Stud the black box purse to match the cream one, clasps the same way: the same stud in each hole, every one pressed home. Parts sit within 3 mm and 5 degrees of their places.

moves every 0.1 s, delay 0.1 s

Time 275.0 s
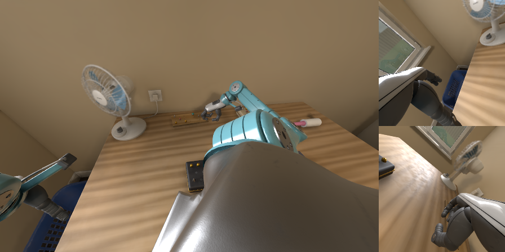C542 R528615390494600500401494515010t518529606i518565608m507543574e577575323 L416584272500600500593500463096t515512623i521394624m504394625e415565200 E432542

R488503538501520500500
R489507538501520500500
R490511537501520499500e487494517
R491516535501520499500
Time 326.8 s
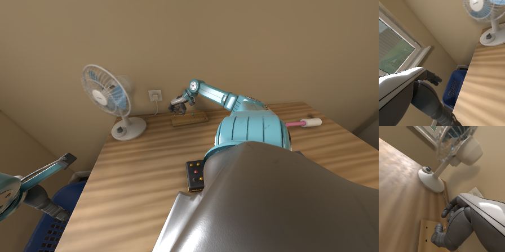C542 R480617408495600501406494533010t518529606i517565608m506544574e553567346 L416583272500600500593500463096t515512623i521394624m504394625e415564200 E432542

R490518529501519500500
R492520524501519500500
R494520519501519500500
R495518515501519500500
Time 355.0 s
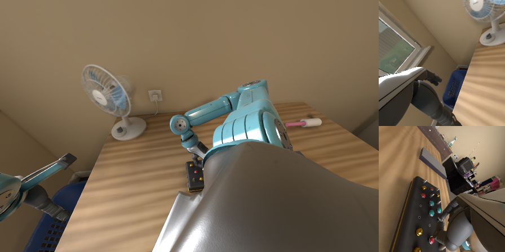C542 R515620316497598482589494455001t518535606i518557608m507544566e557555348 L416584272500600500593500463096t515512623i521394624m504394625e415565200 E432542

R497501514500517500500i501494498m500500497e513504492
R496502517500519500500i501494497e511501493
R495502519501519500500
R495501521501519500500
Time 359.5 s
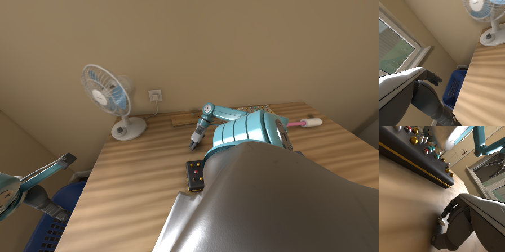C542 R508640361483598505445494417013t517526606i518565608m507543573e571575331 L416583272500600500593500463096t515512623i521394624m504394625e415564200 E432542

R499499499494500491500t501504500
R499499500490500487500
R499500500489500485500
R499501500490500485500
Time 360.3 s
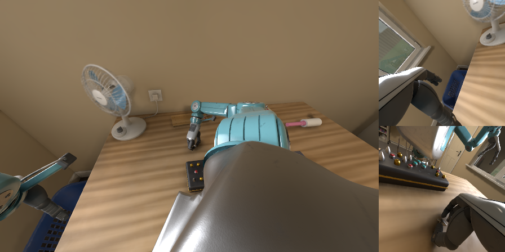C542 R509640360518596481443494418009t518530606i518565608m507543574e556570343 L416583272500600500593500463096t515512623i521394624m504394625e415564200 E432542

R500501500490500485500
R499501500492500488500
R499501500496500494500
hold
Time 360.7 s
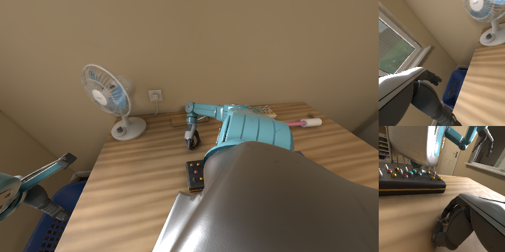C542 R509640360535588469442494419009t518530606i518565608m507543574e544574346 L416583272500600500593500463096t515512623i521394624m504394625e415564200 E432542

hold
Rt499499501
hold
R499502501
R499504502
hold
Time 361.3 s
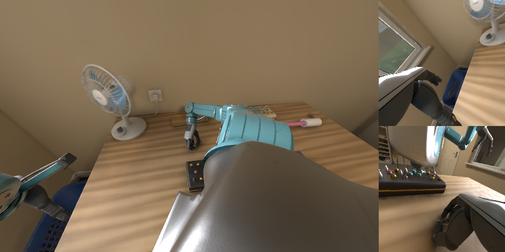C542 R509640360536588469442495419009t518530606i518565608m507543574e543575346 L416583272500600500593500463096t515512623i521394624m504394625e415564200 E432542

hold
R500503500t497498501
Rt496497501
hold
Rt498503501i501495500
Rt498503501
Ri500495500
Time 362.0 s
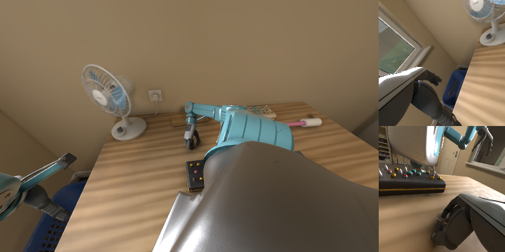C542 R509641361536588469442495419006t519531606i518562608m507543574e543575346 L416583272500600500593500463096t515512623i521394624m504394625e415564200 E432542

Rt498502501i500495500
Rt498502501i500495500
Rt498502501i500495500
Rt498499500i500499499
Rt499501499i501498498m500500498
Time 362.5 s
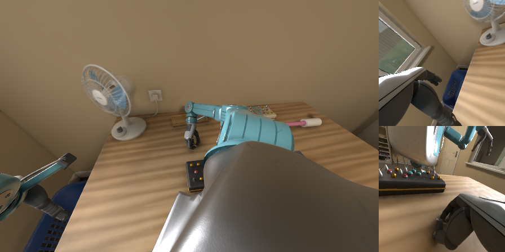C542 R509640361536588469442495419001t519534606i518557608m507543574e542575346 L416583272500600500593500463096t515512623i521394624m504394625e415564200 E432542

Rm500500497
Rt498503500m500500497
Ri500498499m500500497
Rm500500497
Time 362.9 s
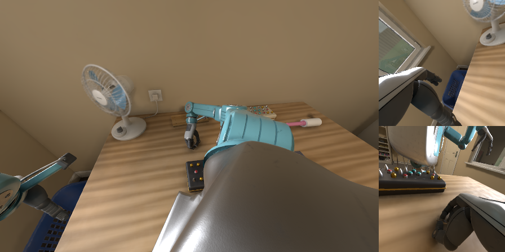C542 R509641361536588469442495419001t520534605i519557607m507543571e542575346 L416583272500600500593500463096t515512623i521394624m504394625e415564200 E432542

R500501498m500500497
R500499498m500500497
R500496499
R500493500
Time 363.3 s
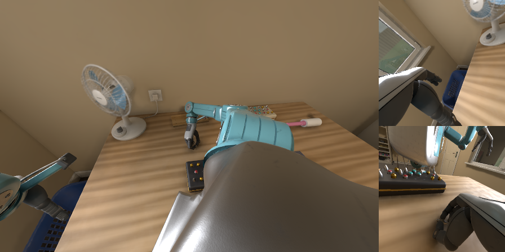C542 R509640360536588469442495419001t518534606i519557607m507543567e543575346 L416583272500600500593500463096t515512623i521394624m504394625e415564200 E432542

R500490500t501501499i500498500m500501500
R501488500
R501487499
R501487499m500500501
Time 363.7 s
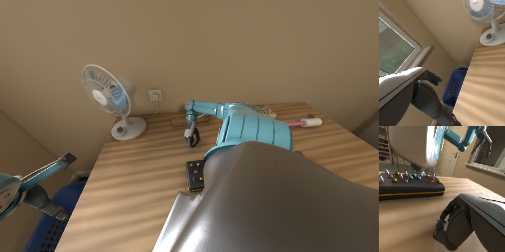C542 R509636360535588469442495419001t518534606i518557608m507544567e545573347 L416583272500600500593500463096t515512623i521394624m504394625e415564200 E432542

R500490499
hold
R500499500
hold
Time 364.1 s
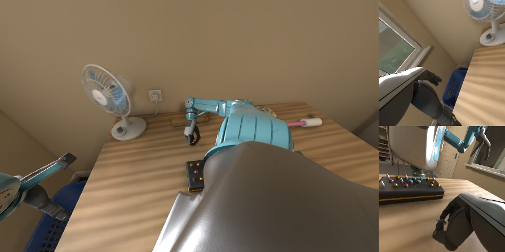C542 R509633360535588469442495419001t519534606i518557608m507544568e547570347 L416583272500600500593500463096t515512623i521394624m504394625e415564200 E432542

hold
hold
hold
R501500501
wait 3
R498500504503501503500
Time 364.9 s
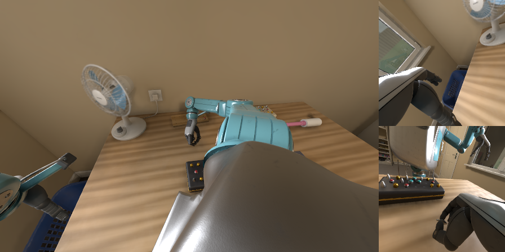C542 R510633360535588469442495419001t519534606i518557608m507544568e547570347 L416583272500600500593500463096t515512623i521394624m504394625e415564200 E432542

R497499508506502507500t500503499i500497498
R496499512509503510500
R495499516512503512500m500500499
R494498521513504513500e514489499
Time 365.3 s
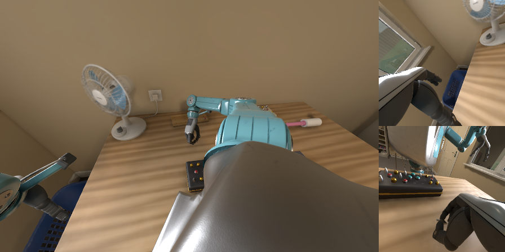C542 R508633363527593475440496420001t518534606i518557608m507544568e550568347 L416583272500600500593500463096t515512623i521394624m504394625e415564200 E432542

R493497524513504513500e511492498
R493497527512503513500
R493498528512503513500
R493498529513504513500
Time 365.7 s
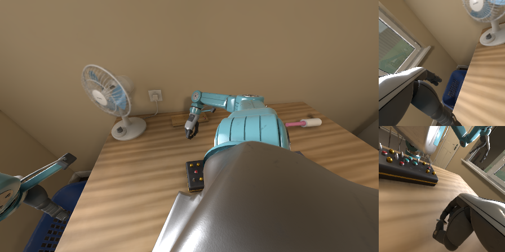C542 R504632374508599491437498423001t518534606i518556608m507544567e554565346 L416583272500600500593500463096t515512623i521394624m504394625e415564200 E432542

R494498530513504513500
R495498530513504513500
R494499528513503513500
R492498527513503513500
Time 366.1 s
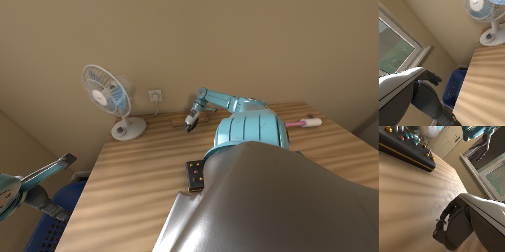C542 R501631387489599510432499426001t518534606i519556608m507544567e556568345 L416584272500600500593500463096t515512623i521394624m504394625e415565200 E432542

R491498528513504513500
R491499529513504513500
R491501529513504513500t501503499
R492502527513504513500
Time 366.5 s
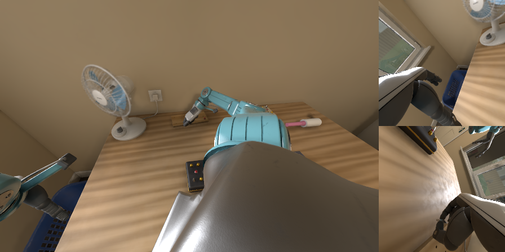C542 R497630399471592528429499430001t518534606i519556608m507544567e554572343 L416584272500600500593500463096t515512623i521394624m504394625e415565200 E432542

R494503524513504513500
R495504519513503513500i500497499
R496506515512503513500
R497507509510503511500
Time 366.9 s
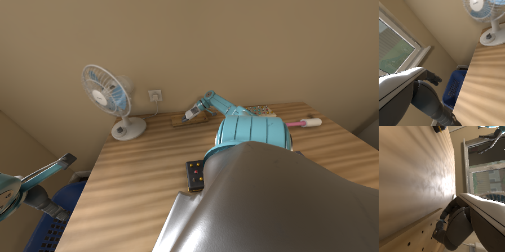C542 R493631410457578545426498433001t519535606i518556608m507544567e551578342 L416584272500600500593500463096t515512623i521394624m504394625e415565200 E432542

R499508504507503508500
R500505501504502504500
hold
hold
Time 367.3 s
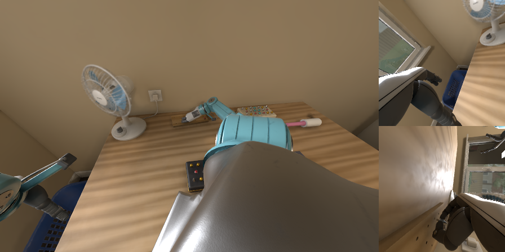C542 R492633413450567555424496436001t519535606i518556608m507544567e550583339 L416584272500600500593500463096t515512623i521394624m504394625e415565200 E432542

R499502499
R498503499
R498504499
R499505499
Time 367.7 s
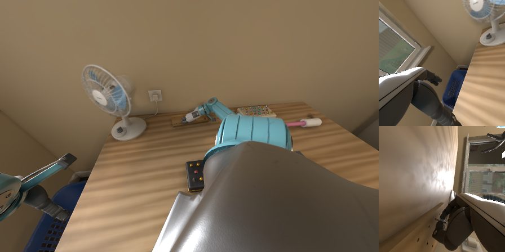C542 R492634413450567555424496436001t519535606i518556608m507544567e550583338 L416584272500600500593500463096t515512623i521394624m504394625e415565200 E432542

hold
R501502499
hold
hold
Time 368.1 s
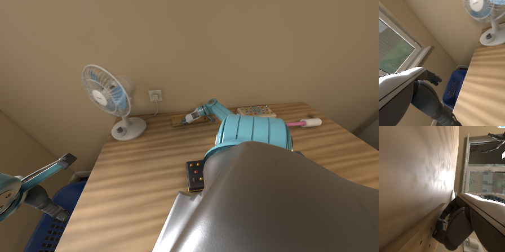C542 R492635412450567555424496436001t519534606i518556608m507544567e549584338 L416584272500600500593500463096t515512623i521394624m504394625e415565200 E432542

R501501500
hold
R500501500
R500501500
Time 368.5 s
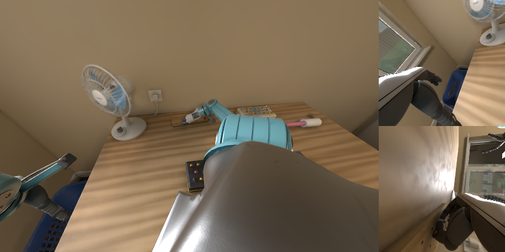C542 R492635412450567555424496436000t519535606i518556608m507544567e549584338 L416584272500600500593500463096t515512623i521394624m504394625e415565200 E432542

hold
hold
Rt500501499i500498499
Rt501500500i500499500
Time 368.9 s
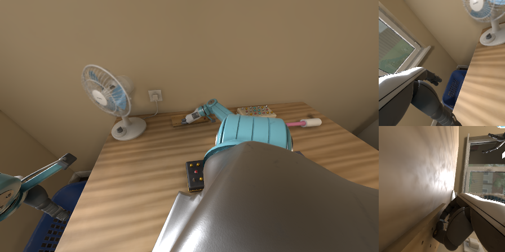C542 R492636412450567555424496436000t519535606i518556608m507544567e549584338 L416584272500600500593500463096t515512623i521394624m504394625e415565200 E432542

Rt500499500i500501500
Rt500498500i500502500
Rt501497501i500503500
Rt501496501i500503499
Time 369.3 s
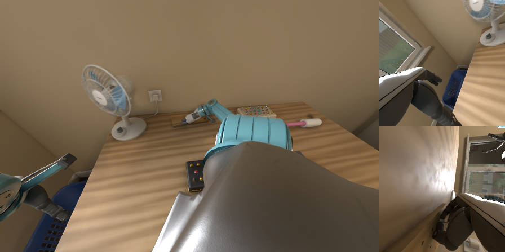C542 R492636412450567555424496436003t518533606i518558609m507544567e549584338 L416584272500600500593500463096t515512623i521394624m504394625e415565200 E432542

Rt500493502i499506499m500500503
Rt499493502m500500505
Rt499494501m500500505
Rt499496500m499500504
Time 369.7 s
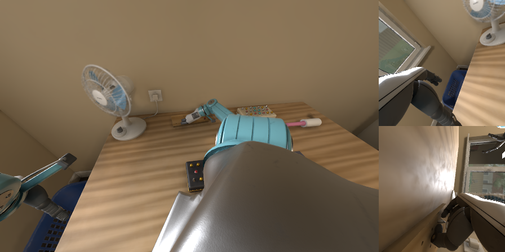C542 R492636412450567555424496436011t517527607i518564608m507544571e549584338 L416584272500600500593500463096t515512623i521394624m504394625e415565200 E432542

R500499501e503497502
R500495501m500500502
R500490500t500502500m500500501
R499486499t501504500
